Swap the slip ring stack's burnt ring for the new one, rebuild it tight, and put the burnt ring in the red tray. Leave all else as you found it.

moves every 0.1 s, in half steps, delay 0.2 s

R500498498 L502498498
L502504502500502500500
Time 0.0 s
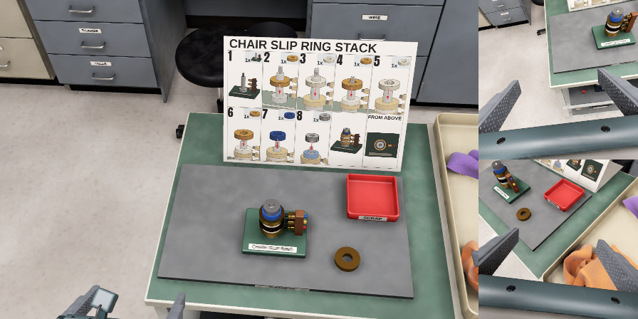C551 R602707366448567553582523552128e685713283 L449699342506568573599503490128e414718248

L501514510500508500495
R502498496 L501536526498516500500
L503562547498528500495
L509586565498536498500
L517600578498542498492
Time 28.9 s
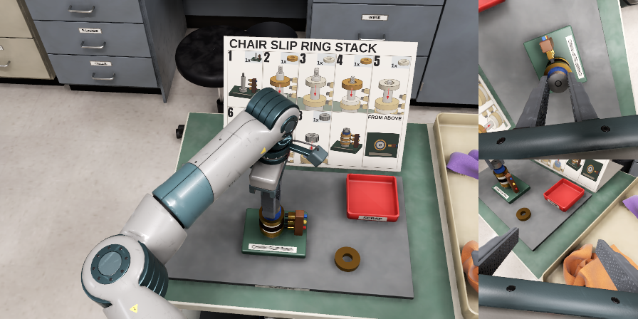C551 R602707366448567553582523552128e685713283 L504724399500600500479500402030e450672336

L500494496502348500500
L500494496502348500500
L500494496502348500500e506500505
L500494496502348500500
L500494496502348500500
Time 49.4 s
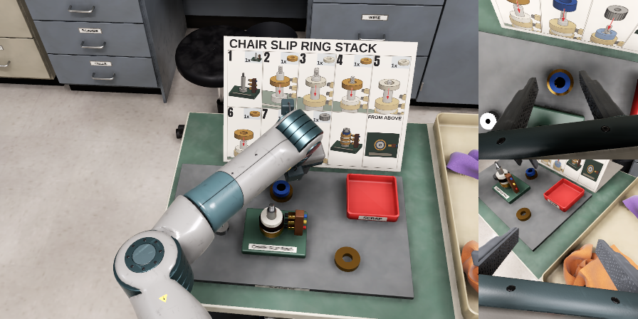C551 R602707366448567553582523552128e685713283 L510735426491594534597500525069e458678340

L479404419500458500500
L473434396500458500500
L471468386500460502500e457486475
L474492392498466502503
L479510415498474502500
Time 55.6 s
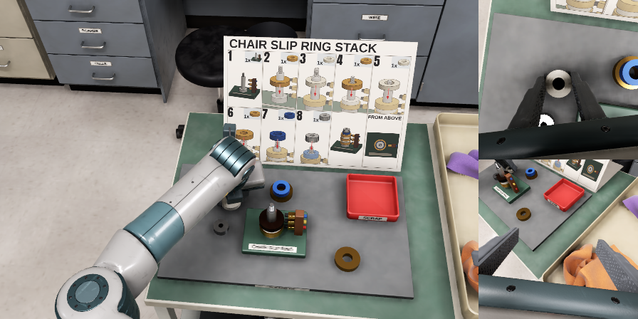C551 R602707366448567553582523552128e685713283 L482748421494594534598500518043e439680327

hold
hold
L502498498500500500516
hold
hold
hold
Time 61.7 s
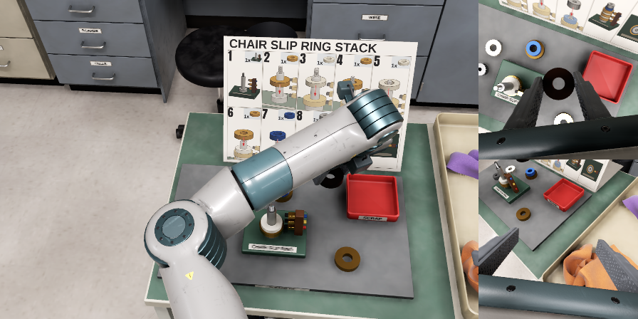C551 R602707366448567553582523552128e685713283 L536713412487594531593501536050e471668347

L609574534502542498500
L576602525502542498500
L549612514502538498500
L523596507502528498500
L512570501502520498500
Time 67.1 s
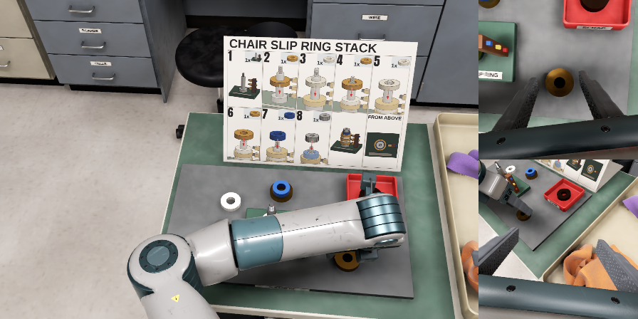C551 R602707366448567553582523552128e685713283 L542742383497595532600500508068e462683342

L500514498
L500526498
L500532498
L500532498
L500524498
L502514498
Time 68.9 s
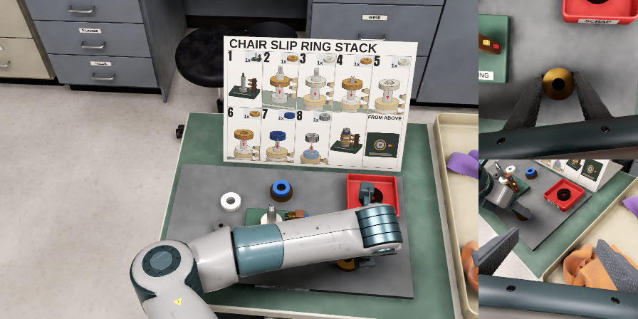C551 R602707366448567553582523552128e685713283 L543748383497595532600500508051e462686341

L488390501500476500500e509446513
L477376506500468500500e511440513
L458374515500462500500e503432508
L441382524500460500500e490420501
L416404533502460500500e471430489
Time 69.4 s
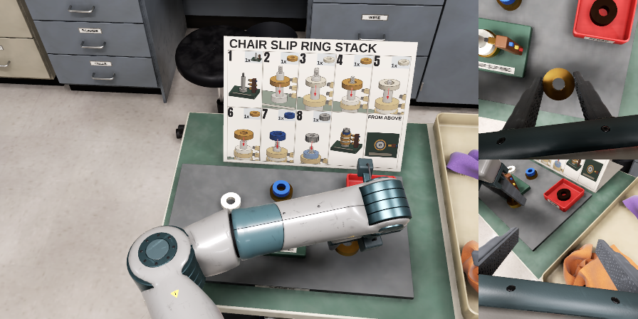C551 R602707366448567553582523552128e685713283 L540730384493595532597500523051e463679343

L399428541502460500500e458452481
L384458547500462500500e451476474
L378480551500466500500e449490472
L384496549500470500500e453498473
L397506543502472502500e460504475
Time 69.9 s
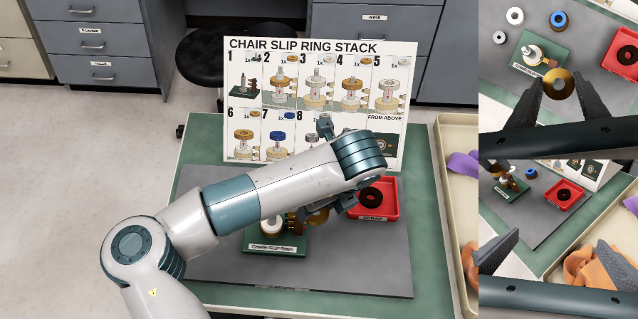C551 R602707366448567553582523552128e685713283 L522715392485595528588500548051e457667340

L422512532502478502500e475504485
L448514518502482502500
L473510509
hold
hold
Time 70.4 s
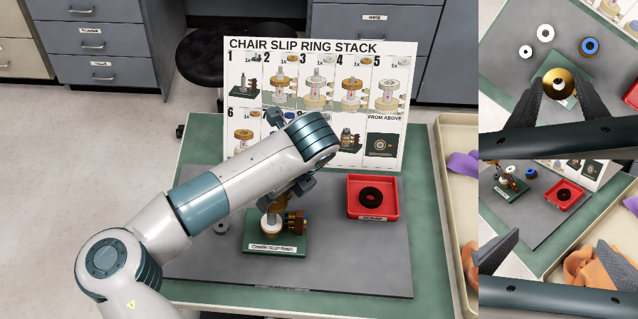C551 R602707366448567553582523552128e685713283 L505717399480595526579500562051e449667335

hold
hold
L500506496
L500516496
L502528498
L502532498
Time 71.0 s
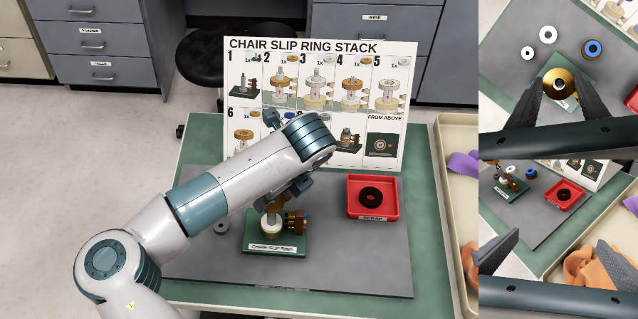C551 R602707366448567553582523552128e685713283 L504718400479594525578500563051e448667335

L502530498
L500528496
L500530496
L500536498
L500544498
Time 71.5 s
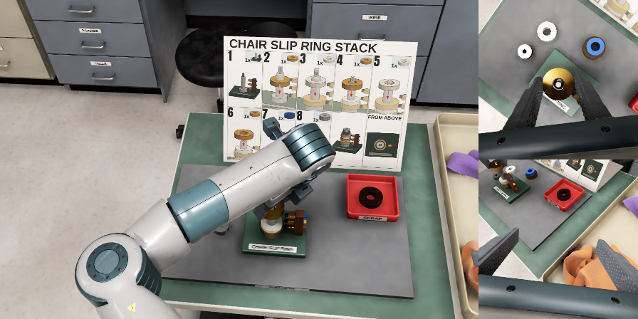C551 R602707366448567553582523552128e685713283 L503725400479594525578500563051e448670335

L500548498
L502540496
L502528496
hold
hold
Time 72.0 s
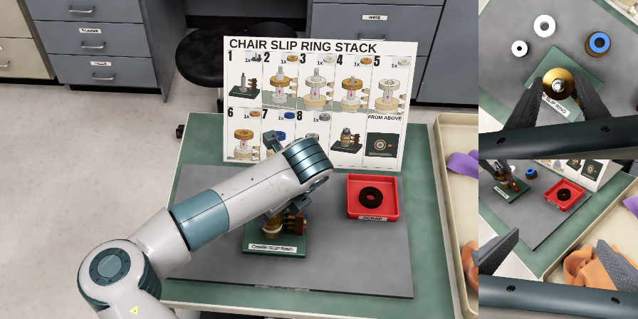C551 R602707366448567553582523552128e685713283 L503734400479594525578500563051e448674334

hold
hold
L500498498
hold
L500498498500500500515
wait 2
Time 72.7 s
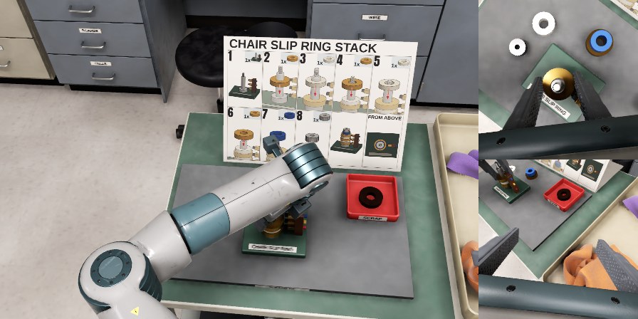C551 R602707366448567553582523552128e685713283 L504736400479594525578500563051e448675334

hold
L500492496
L500482496
L502460498
L502434498
L495414506502504500500
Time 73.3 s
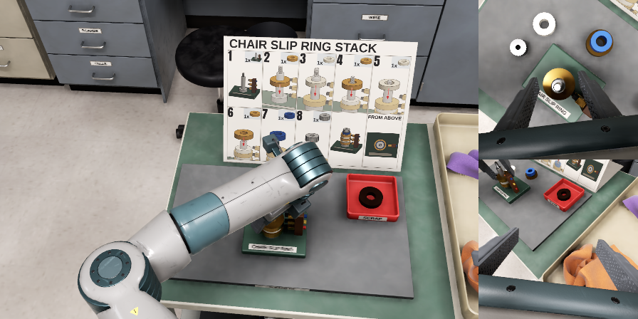C551 R602707366448567553582523552128e685713283 L503735400479594525578500563066e447675334

L480406518502510500500
L458418538502518502503
L435442559502526502500
L419476573504532502495
L413510579506536503500e468500476
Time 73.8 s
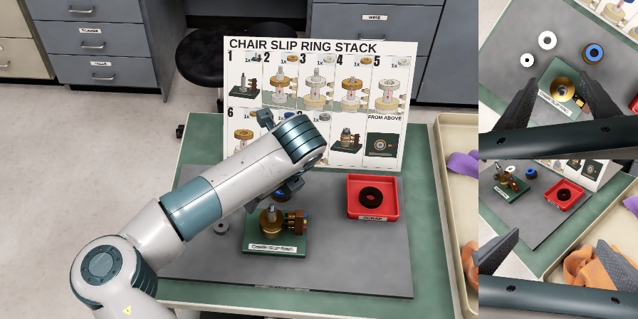C551 R602707366448567553582523552128e685713283 L500719404481594527581500558069e447669334

L421544574506538503495
L437576559506540503500
L457596543506538503500
L473604525506534503500
L487592513506528501500
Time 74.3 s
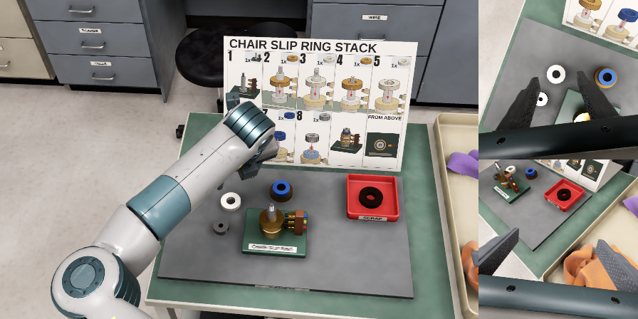C551 R601707366448567553582523552128e685713283 L485725418487593533593500536062e441669330

L496570504506520501500
L500544500504512500500
hold
hold
hold
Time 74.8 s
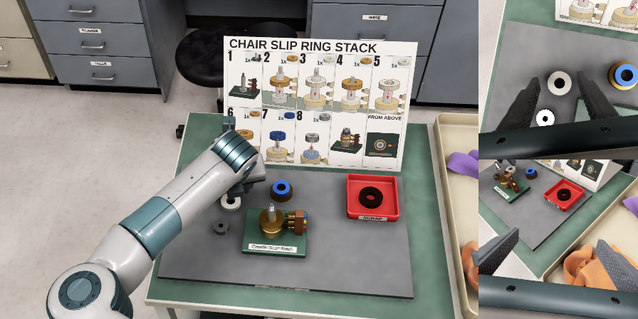C551 R602707366448567553582523552128e685713283 L482741421492592537598500521062e438676326

hold
hold
L500504498
L500514498
L500524498
L502530498
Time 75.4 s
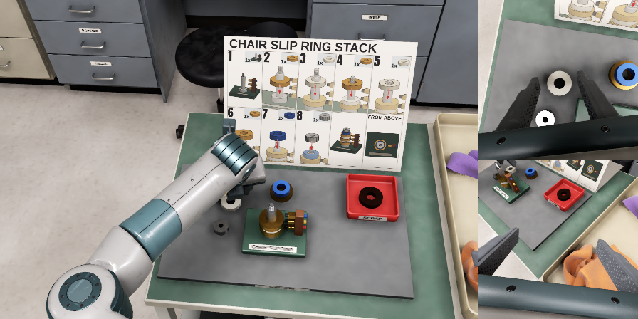C551 R602707366448567553582523552128e685713283 L482742421492592538598500520062e438676326

L502528498
L502522498
hold
hold
hold
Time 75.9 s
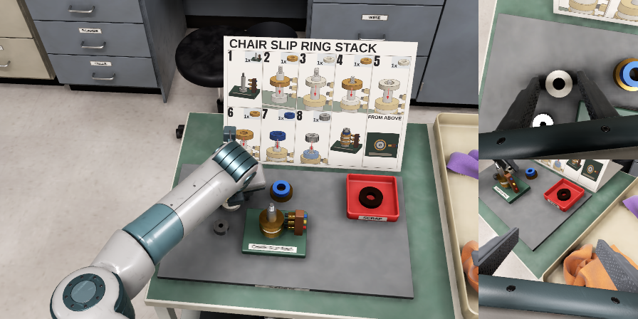C551 R602707366448567553582523552128e685713283 L482748421492592538598500521062e438678326

L500498496500502500471
hold
hold
hold
hold
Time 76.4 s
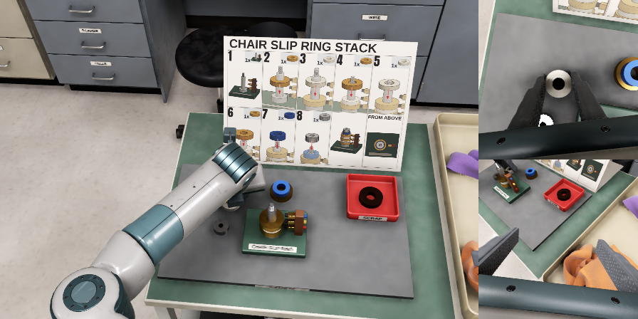C551 R602707366448567553582523552128e685713283 L482748421492592538598500520043e438679326

hold
L502486498500498500500
L502470496500496500500
L502440496500490500500
L503412494500484500500e509466511
L507386489500476500500
L514372481500470500500
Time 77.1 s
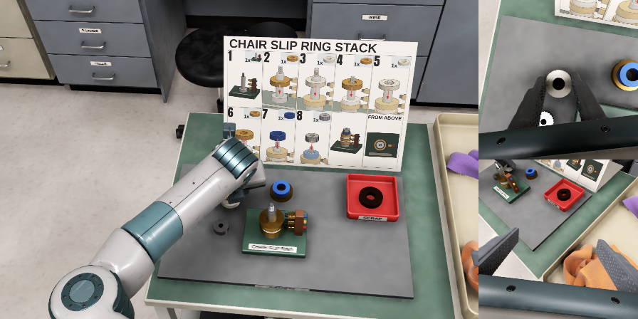C551 R602707366448567553582523552128e685713283 L482743421491592537597500523043e438678326

L530370467500466500500
L545378455500462502500
L566408435500462502500
L581440421500464502500
L588474415500468500500
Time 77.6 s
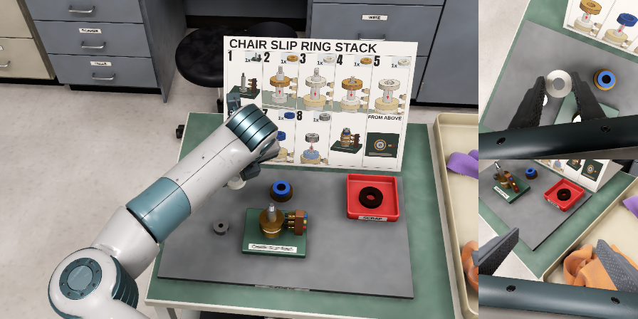C551 R602707366448567553582523552128e685713283 L487720416484592535590499543043e440669329

L582496419500470500500e541498531
L564512435498476500500e534502524
L543518455498482500500
L525514475
hold
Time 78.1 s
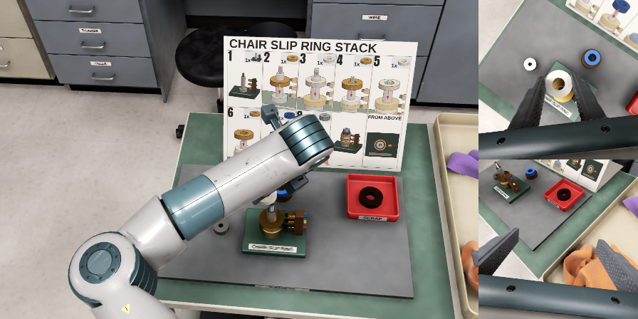C551 R602707366448567553582523552128e685713283 L502716402477592531580500561043e447667334

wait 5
L502498498
hold
hold
L502508496
L502520498
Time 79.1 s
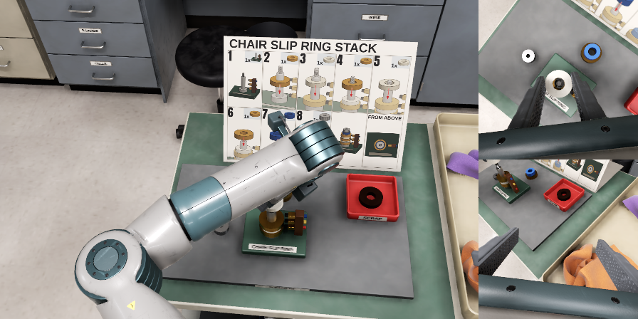C551 R602707366448567553582523552128e685713283 L504718400476592530578500563043e448668335

L500530498
L500536498
L500534496
L500530496
L502534496
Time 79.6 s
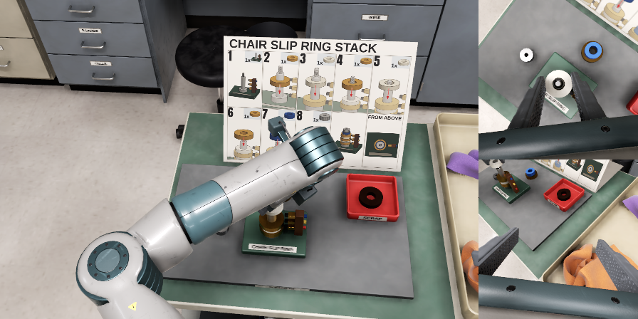C551 R602707366448567553582523552128e685713283 L504722400476592530578500563043e448670335

L502542498
L502540498
L502530498
L502516496
hold
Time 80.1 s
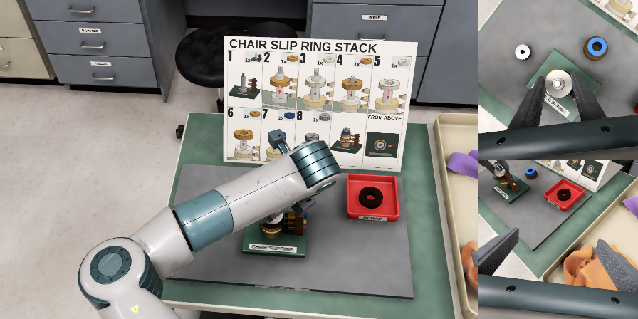C551 R602707366448567553582523552128e685713283 L504730400476592530578500563043e448673335

hold
hold
L502498498500500500515
hold
hold
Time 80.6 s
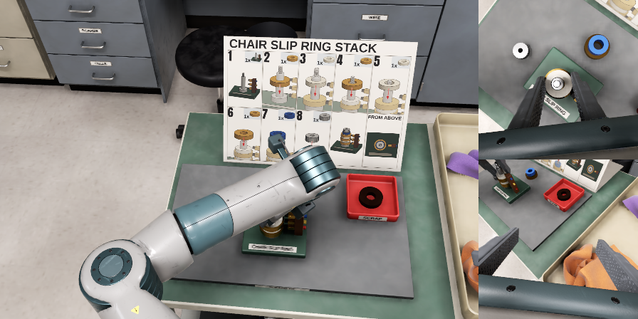C551 R602707366448567553582523552128e685713283 L504732400476592530578500563043e448674334

L500498498
L500496496
L500484496
L500466496
L502436498500502500500
L503412506500506500503
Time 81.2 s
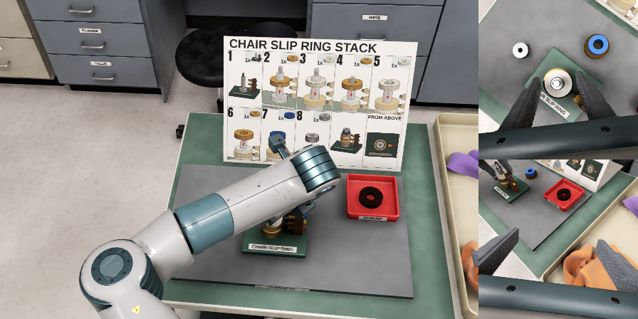C551 R602707366448567553582523552128e685713283 L504731400476592530578500563058e448674335

L512416538500518500500
L520438575500532500500e534468524
L529472604500544500500
L531500616502550502505
L527534604502552502500
